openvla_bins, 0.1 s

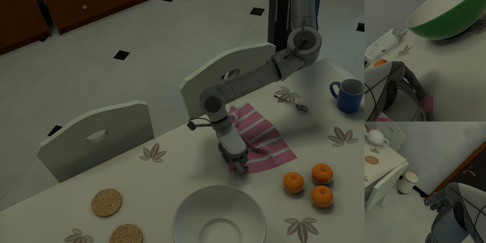R -75 -489 1310, 14 65 75, -88 42 -20, 104, tips 9 -10 133, 25 112 135, 7 113 135, -11 113 131. L 162 145 1247, 13 65 75, -54 -59 60, 17, tips 16 -28 122, 17 -74 124, 7 -47 81, -11 -44 72. Camera 1057, -13 -65 -75

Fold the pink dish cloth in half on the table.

128 128 128 128 128 128 255 128 128 128 128 128 128 128 128 128 128 128 128 128 128 128 128 128 128 26 128 126 128 128 130 128 128 128 128 128 128 128
